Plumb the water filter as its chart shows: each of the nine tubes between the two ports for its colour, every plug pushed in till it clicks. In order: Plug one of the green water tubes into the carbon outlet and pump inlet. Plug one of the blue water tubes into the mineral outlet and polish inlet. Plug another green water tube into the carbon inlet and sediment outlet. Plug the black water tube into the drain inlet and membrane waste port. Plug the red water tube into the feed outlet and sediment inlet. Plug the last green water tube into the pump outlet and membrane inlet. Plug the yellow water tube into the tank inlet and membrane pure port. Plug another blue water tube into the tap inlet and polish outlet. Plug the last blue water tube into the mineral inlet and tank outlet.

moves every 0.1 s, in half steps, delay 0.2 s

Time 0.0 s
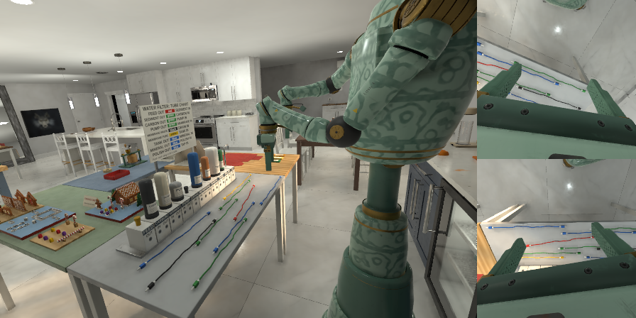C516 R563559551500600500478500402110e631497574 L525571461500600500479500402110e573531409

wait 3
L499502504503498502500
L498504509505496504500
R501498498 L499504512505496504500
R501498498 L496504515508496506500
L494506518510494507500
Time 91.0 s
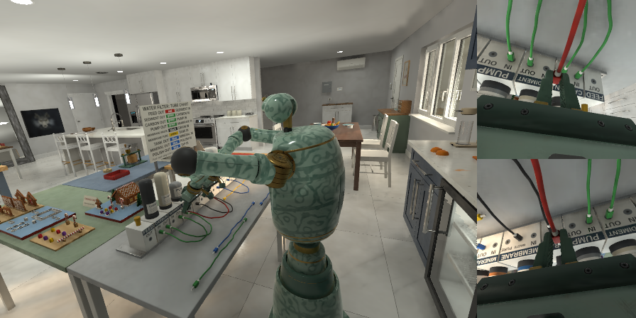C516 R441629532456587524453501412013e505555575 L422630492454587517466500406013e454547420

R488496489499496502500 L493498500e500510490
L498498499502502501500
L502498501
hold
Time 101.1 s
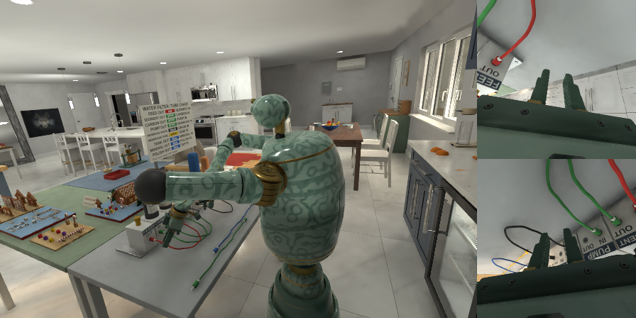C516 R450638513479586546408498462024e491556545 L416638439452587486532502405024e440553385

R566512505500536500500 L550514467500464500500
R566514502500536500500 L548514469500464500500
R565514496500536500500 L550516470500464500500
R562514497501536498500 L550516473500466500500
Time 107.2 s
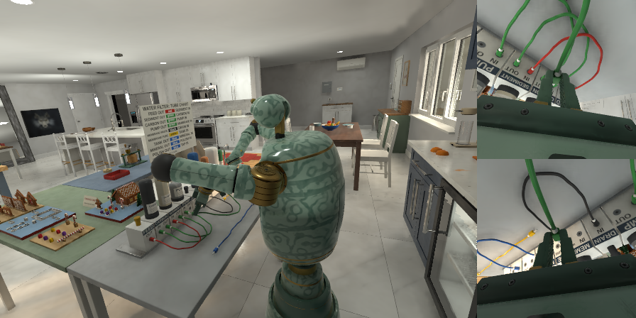C516 R465630548461587529425488435013e525548583 L437630488453587511499512401013e438551422

R454516525499470504500 L490518607506530502500
R453520522498472503500 L489522602506528502500
R453526520498474503500 L488526596506528502500
R456534519498478503500 L483538580504522501500
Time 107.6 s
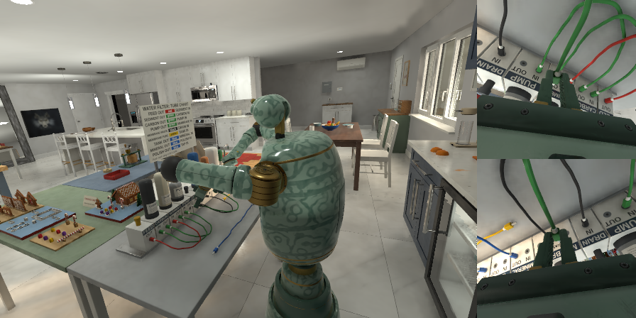C516 R454633554453586519443486419013e528552586 L434633512456587524476514404013e440557435

R460544517499484502500 L479546562503516502500
R466546512499492502500 L477550540502510501500
R474542508499496502500 L478546523
R484532505 L483534510
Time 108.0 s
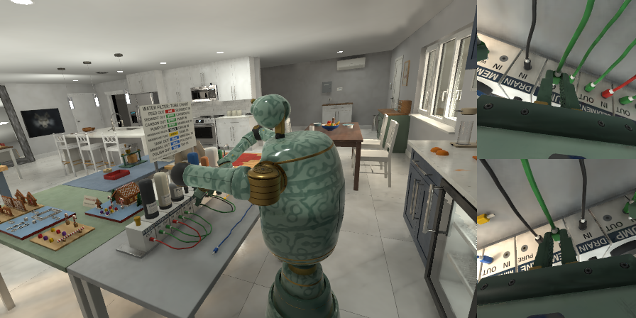C516 R445641558449586510457484411013e526558586 L431641530460586533461516410013e444567445

R490518503 L488520503
R494506501
R498502499 L498502499
hold
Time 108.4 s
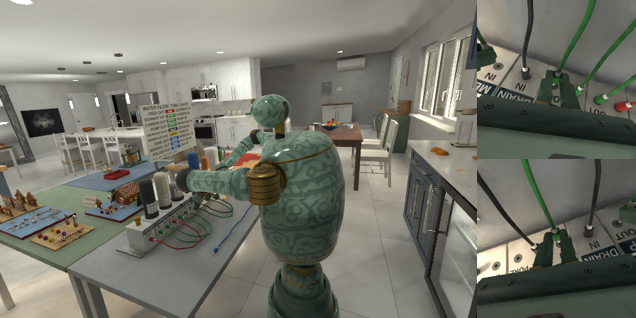C516 R440648560448585508459484410013e523563585 L427649534461586534459516410013e446573448

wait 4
R501498498
hold
R501498498
hold
hold
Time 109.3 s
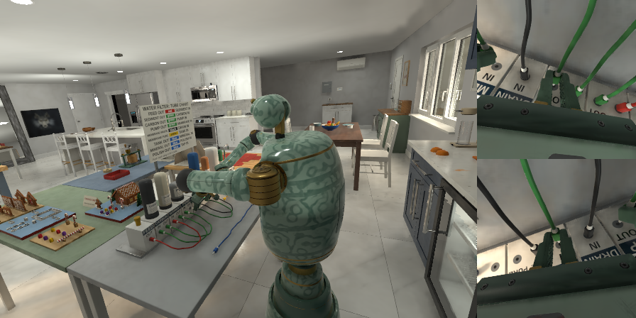C516 R440648560449585508459484410013e522563585 L427649534461586534459516410013e446574448

hold
L500498500
R496498502 L496500502
R492498504503500500500 L492502504
R490500503 L490502503
R492498504 L490502503
R492498504 L490500503
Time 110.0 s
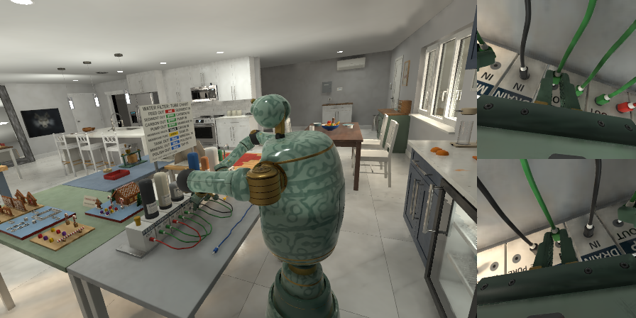C516 R439648560449585509459484410013e522563584 L426649534461586534459516410013e447574449

R490498503 L491498506
R489500504 L489498504
R489498504 L491498506
R486498505 L488498506502500501500
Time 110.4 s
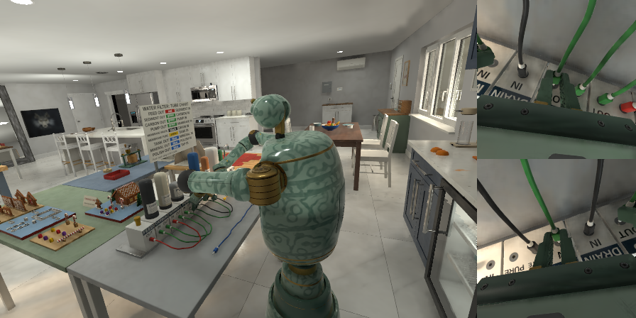C516 R437648561449585509458485410013e520563583 L423650535461586533459516410013e447575449

R485498506 L487498508
R486498505 L487498508
R485500506 L484498508
R481500508 L481498508
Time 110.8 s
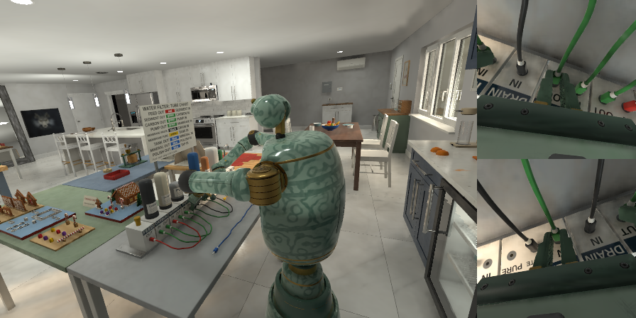C516 R435648562449586509458485410013e519563582 L422650536461586533459516410013e448575450

R478500509 L479500512
R478500509 L480500510
R497500500500500500500 L497500500502500501500
R497500500500500503500
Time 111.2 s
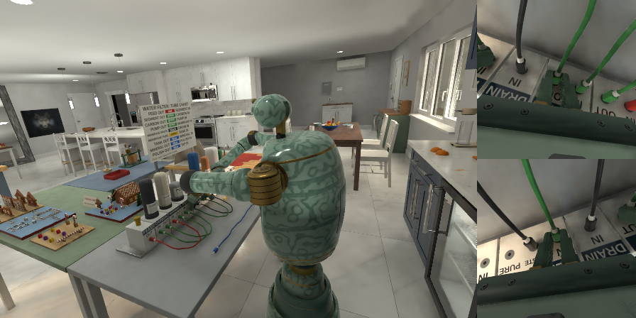C516 R434648563450586509458485410013e518564582 L421650536462586533460516410013e448576451

hold
L496500502
hold
hold
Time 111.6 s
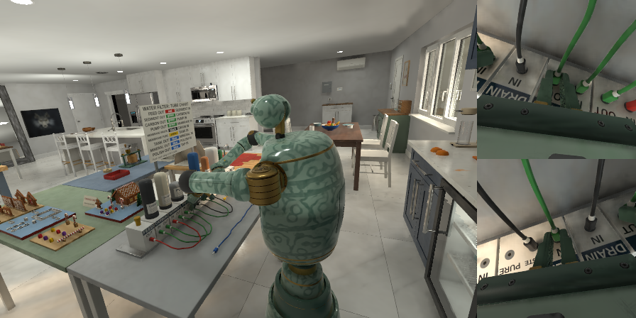C516 R434648563449586509458485410013e518564582 L421650536462586533459517410013e448576450

R496498499500500503514 L497498500500500503515
R498498499500498503511 L499498502500500503511
L500500500
R503498500500500500500 L502498497
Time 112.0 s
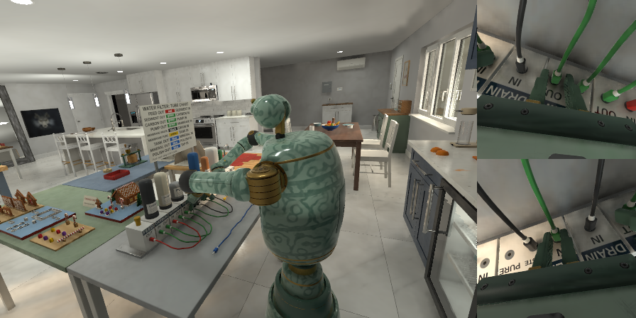C516 R434648563449585509459485410027e519564582 L420650536460586533459516410028e448576450

R506488499500504500500 L505488494500496500500
R510478503500508500500 L504478488500492500500
R520464507501514498500 L502464474498486499500
R526456509501520498500 L501454458497480500500
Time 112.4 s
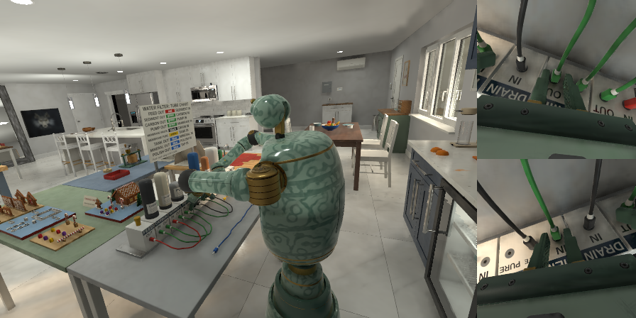C516 R434647563449585510458485411024e519563582 L421648535460586532461516409024e448575450

R529452514502528497500 L500450447497474500500
R532458521501532496500 L494456441497468498500
R529468522501534496500 L491468441497464498500
R526480522501536496500 L490478443494464498500
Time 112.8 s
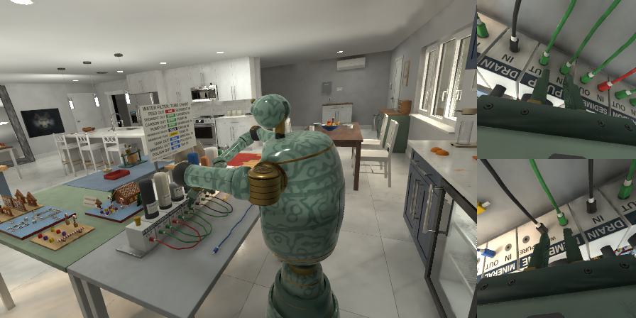C516 R440637566453586519443486419024e523557584 L421639526455586525476515404024e445566446

R524490521501536496500 L490488447494464498500
R524494518502534497500 L493494450496464499500
R522498514502534497500 L493498452496466499500
R520500513501534496500 L494500455496466499500
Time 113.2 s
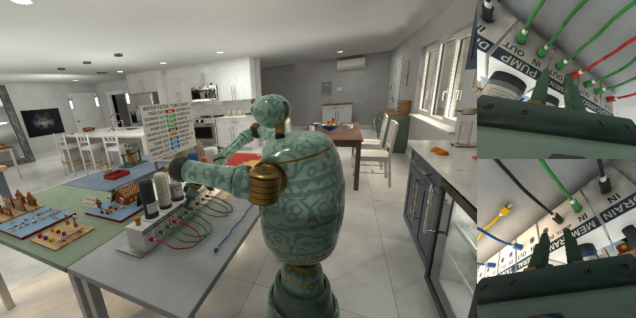C516 R445634570462587531423488437024e524553584 L419635514452587510503513401024e443560442

R520502513501534496500 L495502456496464499500
R520502510502536497500 L495502456496464499500
R520504507502536497500 L497504460497466498500
R521506506501534496500 L497506460497464498500
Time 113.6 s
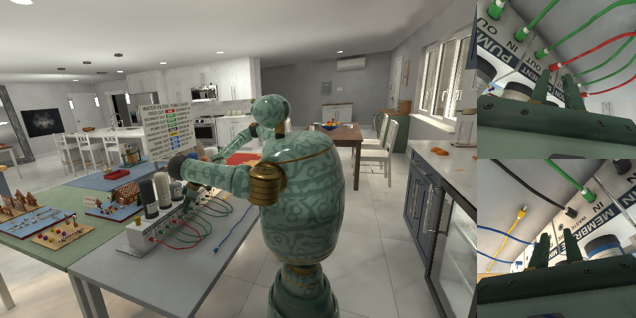C516 R450634573473588540409491459024e521552582 L418635504452588494529510405024e443558441

R520508503501534496500 L499508462496464499500
R519510502502534497500 L502506464496466499500
R517510500502534497500 L502508467496466499500
R517510498501536496500 L502510467496466499500
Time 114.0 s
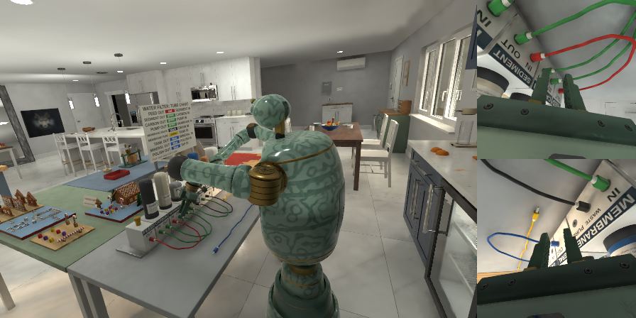C516 R454636575487588546401494484024e518552580 L417637496456588480553507416024e443558441

R516510495501536496500 L504510471496466499500
R515510494502534497500 L506508472497464498500
R513510492502534497500 L508510473497464498500
R513508492501534496500 L506510475496466499500
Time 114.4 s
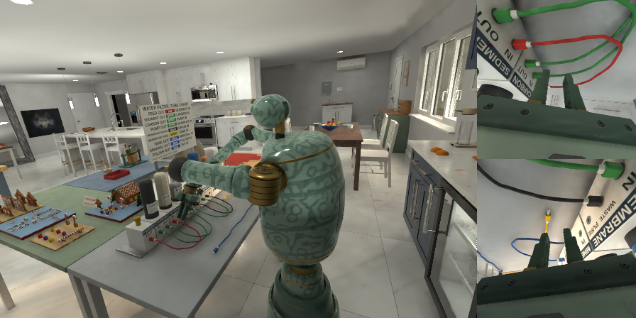C516 R457638574502587548401496511024e513554576 L418639489464587467573504432024e443560442

R512508491500530497500 L506508479496470499500e500518503
R510508493501526498500 L506506482498474499500
R508504493501518498500 L505506486498482499500
R505502494501512498500 L502504491497488500500
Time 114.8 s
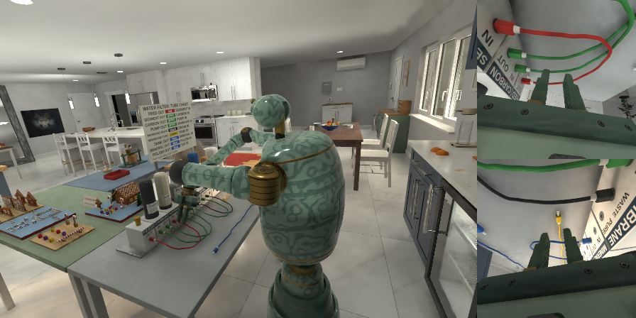C516 R459640573516587547406499534024e509556573 L420641484475587457588502452024e443563443

hold
hold
hold
L501498498
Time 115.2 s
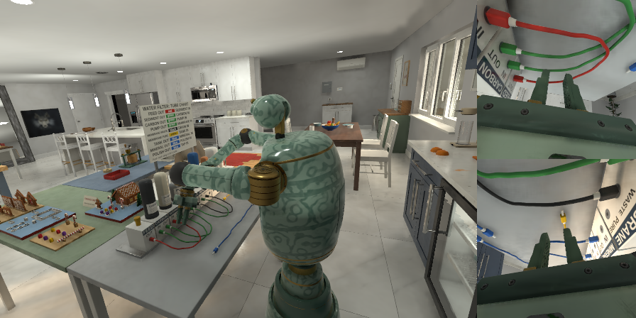C516 R460641572520586546409499542024e507558572 L420642482478586454591501459024e443565443

B500497500
B500490500
B500483500
L502498504500500500500 B500477500
B500471500
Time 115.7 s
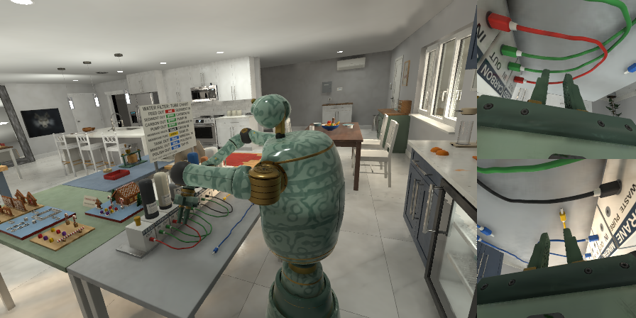C516 R461641574520586546409499541024e508558574 L421642484478586455591501459024e444565445

B499465500
B499459499
R503500502 B500453499
B500449500
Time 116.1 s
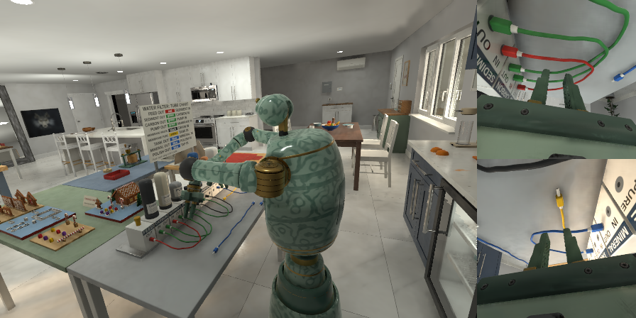C516 R466641585520586546409499541024e513558585 L426642495478587455591501459024e449565456

L502500501 B500446500
B500443500
B500440500
B500438499
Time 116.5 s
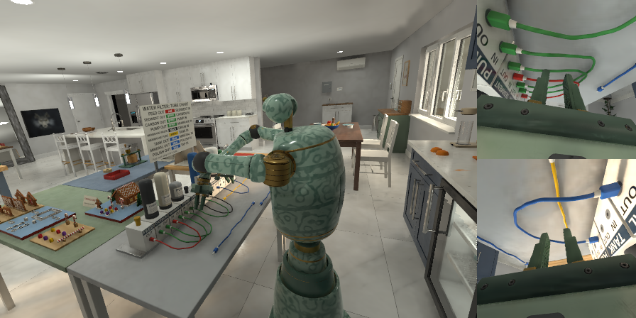C516 R477641608520586546409499541024e523558605 L436642518478586455591501459024e458565476

B500437499
B500438500
B500439500
B500440500
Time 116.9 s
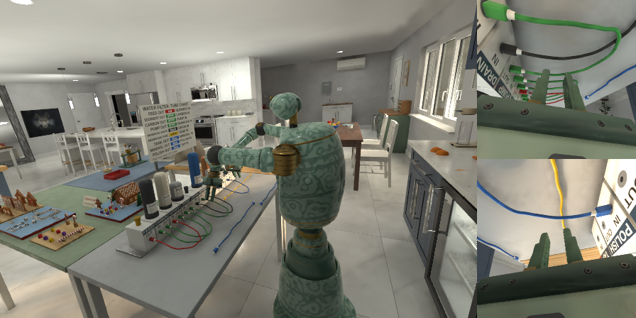C516 R488641632520586546409499542024e534558629 L448642543478586455591501458024e469565500

B500443500
B500446499
B499450499
B499455500
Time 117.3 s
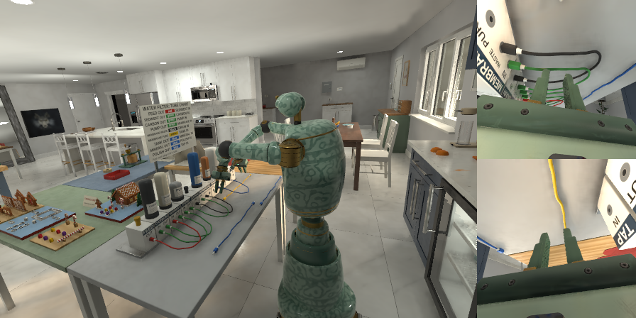C516 R499641656520586546409499542024e545558652 L459642566478586455591501458024e480565523

B500459500
B500465500
B500471500
B500478500
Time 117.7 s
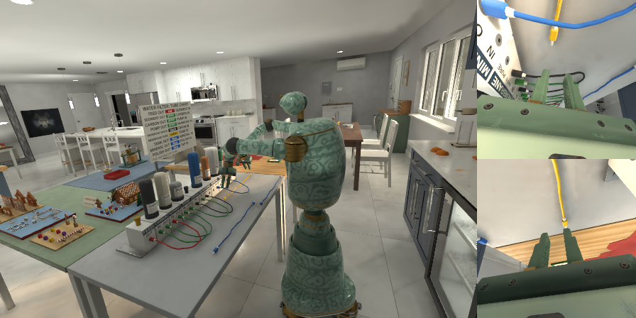C516 R507641673520586546409499542024e554558671 L467642583478586455591501458024e489565542

B500485500
R500498497500500500500 B500491500
R500498497
hold
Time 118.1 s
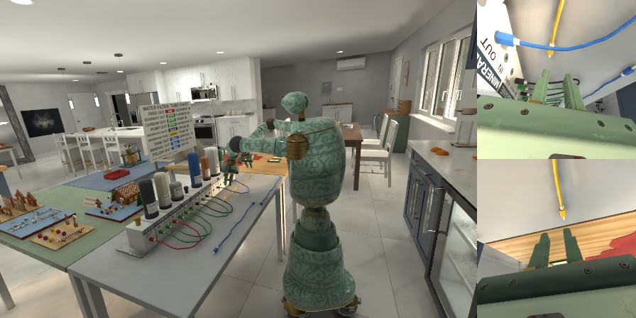C516 R511641681520586546409499542024e558558680 L470642591478586455591501458024e493565551

hold
hold
hold
R500510507 L495512496
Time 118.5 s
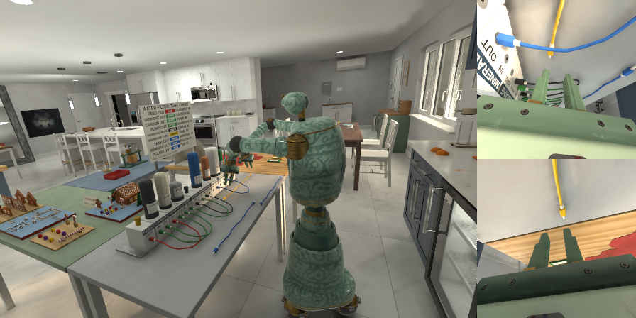C516 R511641681520587546409499542024e558558681 L470642591478586455591501458024e493565552

R499526514 L489526492
R498546526 L480546487
R498560533 L472560487501500498500
R498562533500500500500 L475562486
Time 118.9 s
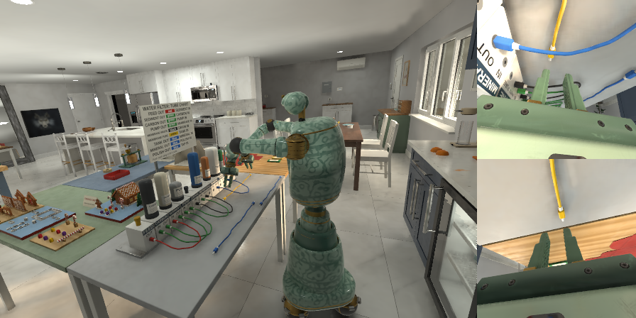C516 R510645683520587546409499542024e558560681 L469646590478586455591501458024e493567552

R498554526 L480554487
R501542516500500500500 L489542492500500500500
R502532507 L498532493
R502522504 L501522496
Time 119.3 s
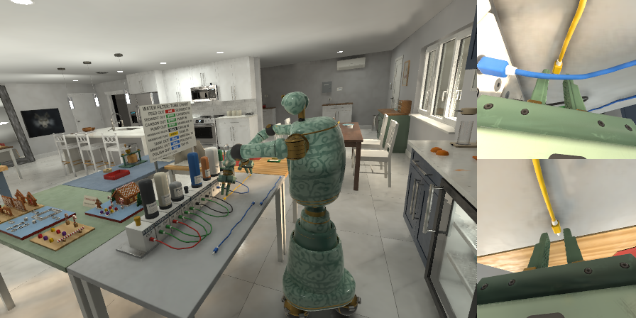C516 R510658690521586546409500542024e557569680 L463659587479587455591500459024e494576552

R502514501 L500514497
hold
hold
R503498500500500500476 L502498501500500500476
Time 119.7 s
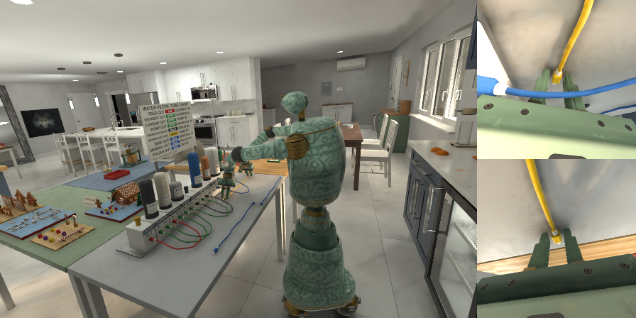C516 R510662690521586546409500542024e557573680 L463663587479587455591500459024e495580552

hold
hold
L501500498
hold
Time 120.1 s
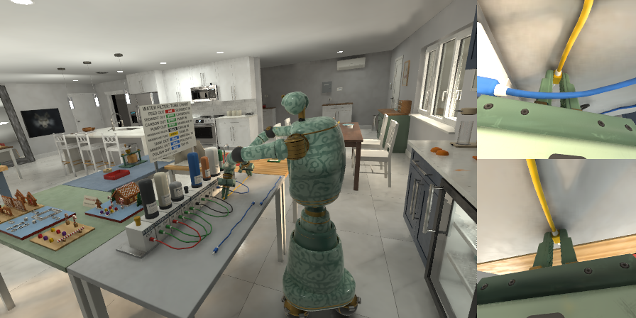C516 R510662690521587546409500542013e557573680 L463663587479587455591500459013e495580553

hold
hold
hold
R499498502
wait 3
R505490496500496500500 L507490498500504500500
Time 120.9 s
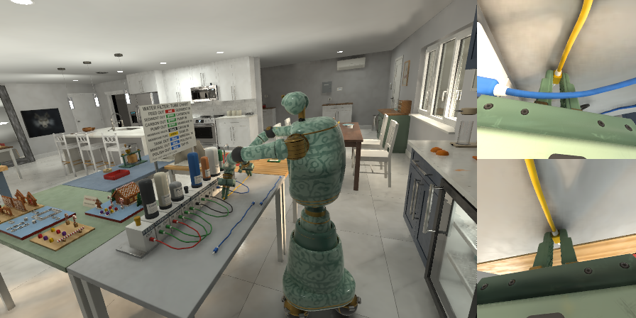C516 R510662691521587545409500542013e557573680 L463663587479587455591500459013e495580552

R513482492500490500500 L515480496500510500500
R528472483500482500500 L529470492500518500500
R541464476500476500500 L542464484500524500500
R550460470500470500500 L554460481500528500500
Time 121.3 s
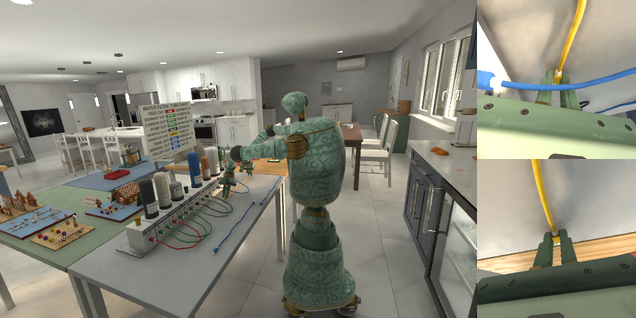C516 R512660689518587547407500537013e558571681 L465660586477587456589500454013e494578551

R554458465500466500500 L562458481498534499500
R546454465498464499500 L556454485498536499500
R536452465500464497500 L547452488498536499500e494456475
R520446463501464498500 L535446494498536499500
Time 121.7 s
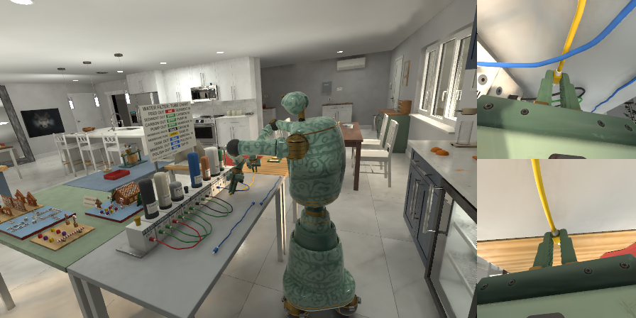C516 R522651683506587550401499514013e566561688 L477652583467587463575501434013e490567543

R506442462501464498500 L525442496498536499500
R488442456500462500500 L511442496500536500500
R472446447500462500500 L496448492500536500500
R456454435500464500500 L480456487500536500500
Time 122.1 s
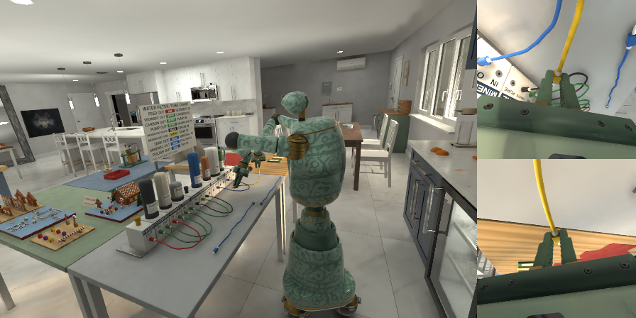C516 R526640675492586550401499486013e571550689 L483640582458587473554500416013e489557538

R444466428500464500500 L470466483500536500500
R435476424500462500500 L464476485500536500500
R429484422500462500500 L458484489500536500500
R424494421498462499500 L456494492500536500500
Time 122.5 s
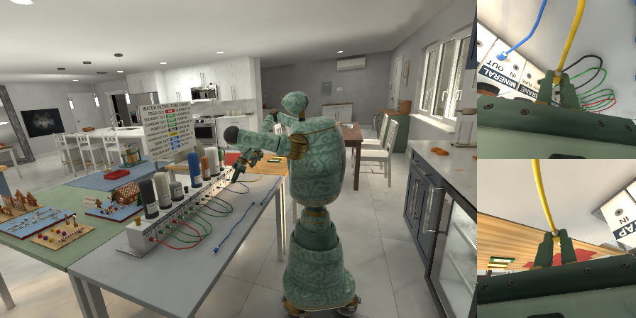C516 R516631660479586546409500459013e566543684 L478632579452587486529501404013e489548529

R420500423500464500500 L455500496500536500500
R417506423499464502500 L453506502500536500500
R417510423499464502500e456532455 L455510504500534500500
R419514422499466502500e459532452 L458514503502534501500
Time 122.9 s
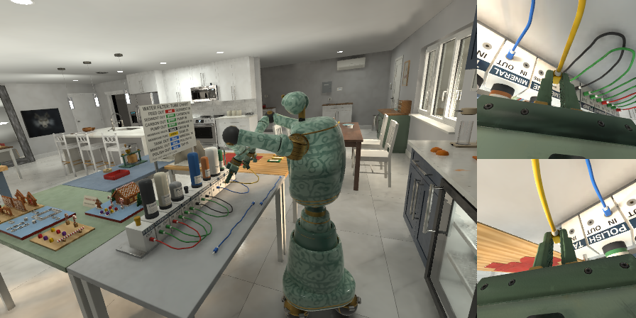C516 R499630643468586539423501436013e556543672 L468631578450587499502500400013e488546518

R420516420499466502500e460536447 L460514503502534501500
R424520421499466502500e462538444 L465518504500532500500
R431528426499468502500 L472526504500530500500
R439538442499474502500 L472536507502524501500
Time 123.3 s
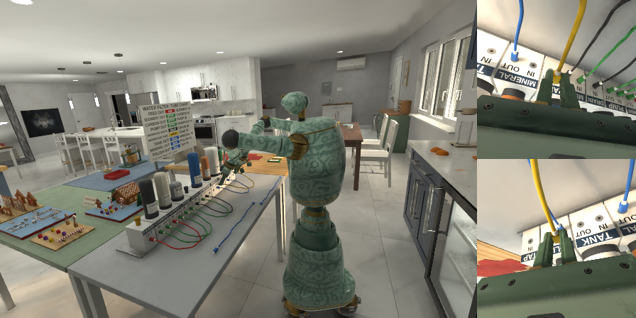C516 R482633626460587529443501418013e546550661 L459634579452587512476500403013e488549511

R447548458499482502500 L471546508502518501500
R460552480499488502500 L473550510500510500500
R471550498 L478546509500504500500
R481536506 L484532508
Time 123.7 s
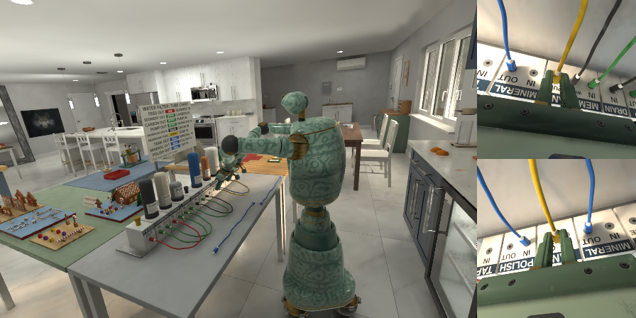C516 R469642614455587521457500410013e540560649 L452643581454587520461500408013e486556509

R490520507500500503500 L491518506
R496508505 L496506502
L500500500
R502500501
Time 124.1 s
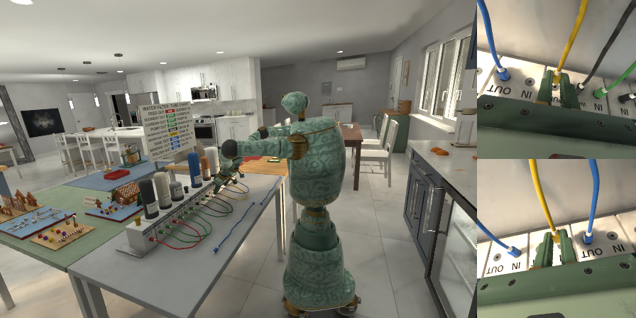C516 R465649615454586520459500409013e538568646 L449650582455587520460500408013e486561512

hold
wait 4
L500498500500502500500
R498498499
R493498500 L496498499
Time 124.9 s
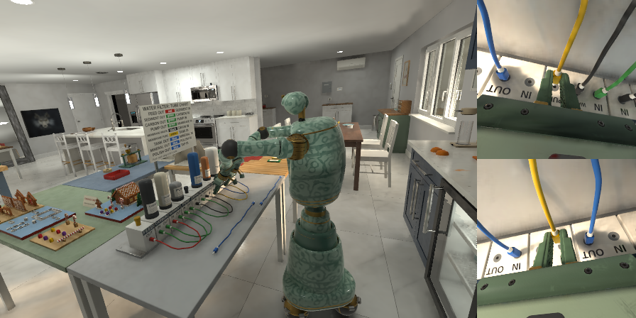C516 R465649615454586520459500409013e538568646 L449650582454587520460500408013e486561512

R491498498 L491498498
R490498497498502499500 L491498498
R490498500 L492498501
R490498503500500500500 L490498503
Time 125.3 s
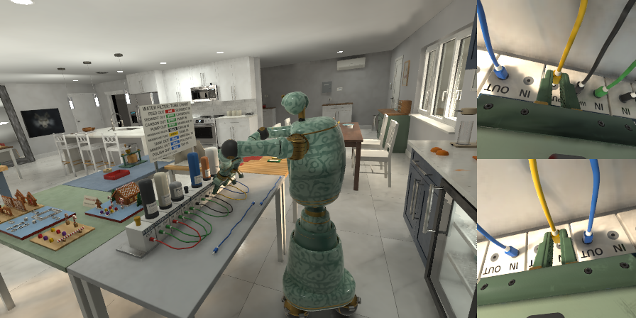C516 R464649615454586520459500409013e538568645 L447649582455587521459500409013e486561511

R489498504 L492498504
R489498504 L492500504
R491498506 L491500506
R488498506 L487498508
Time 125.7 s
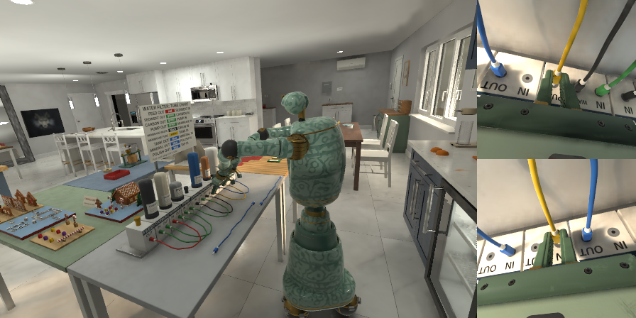C516 R461649615455587520458500409013e538570644 L445649583455587520459500409013e486562512

R487498508 L485496506
R487498508 L487496508
R484498508 L487496508
R480498510 L484496508
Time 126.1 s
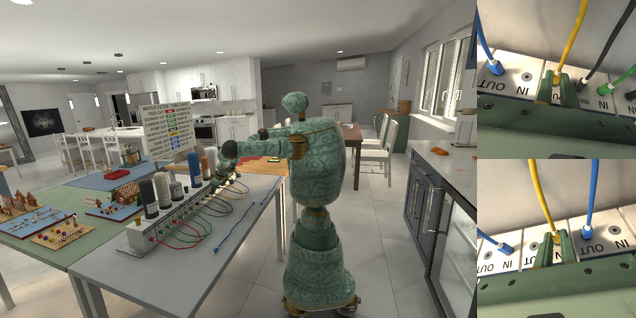C516 R460649616456587520458500409013e538571643 L443650584456587520459500409013e485562514

R480498510 L480496510
R499502502500500500500 L499502502500500500500
R499500502500500503500 L503498500502500501500
hold
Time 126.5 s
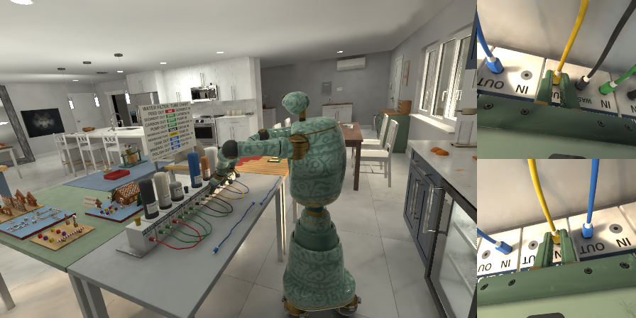C516 R459649616456588520458500409013e538572642 L442650584456588520459500409013e485563515

hold
hold
hold
R498498503502500501515 L503496500500502503515
R498498503502500501511 L504496501500502503511
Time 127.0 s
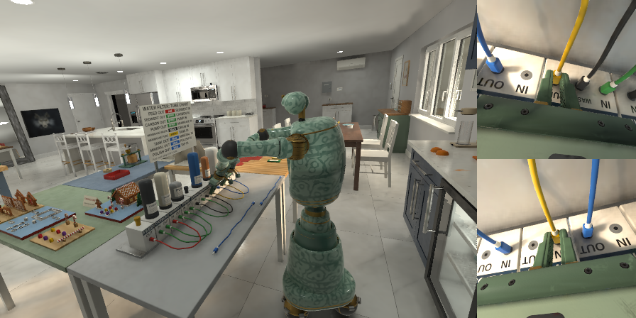C516 R459649616455587520458499409013e538571643 L442650584456587520459500409013e485562514

R502498501
R506498499 L504498498500498500500
R507490500500502500500 L506490495500496500500
R514480501500506500500 L510480493500494500500
